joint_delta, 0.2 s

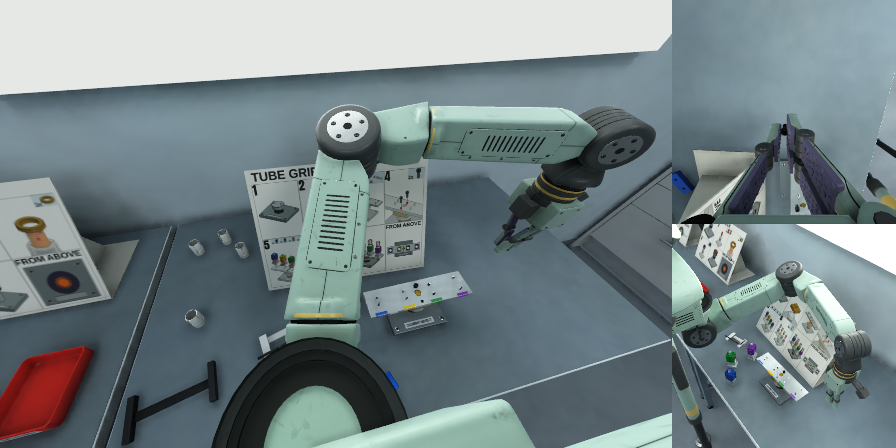R joints 12 110 85 97 70 93 -21, 453 -452 144, 1 0 -100, -100 0 -1, 7. Torso joints 617. Base. Head -12 48. Camera 234 -18 545, 65 -14 -74, -21 -98 0

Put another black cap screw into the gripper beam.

R499500499501500500500499 B495515500 E500500
